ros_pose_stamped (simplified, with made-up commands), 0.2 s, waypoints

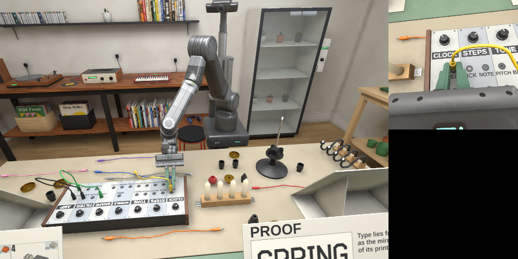R 585 -326 91, 71 1 -71, 1 -100 0, 10. Base. Camera 1173 -258 668, -87 4 -49, 6 100 -2
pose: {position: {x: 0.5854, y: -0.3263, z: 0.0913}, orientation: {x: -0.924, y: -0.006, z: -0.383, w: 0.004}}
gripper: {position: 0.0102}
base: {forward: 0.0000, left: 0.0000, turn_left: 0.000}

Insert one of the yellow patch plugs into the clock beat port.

pose: {position: {x: 0.5849, y: -0.3266, z: 0.0889}, orientation: {x: -0.924, y: -0.006, z: -0.382, w: 0.004}}
gripper: {position: 0.0002}
base: {forward: 0.0001, left: -0.0002, turn_left: 0.000}
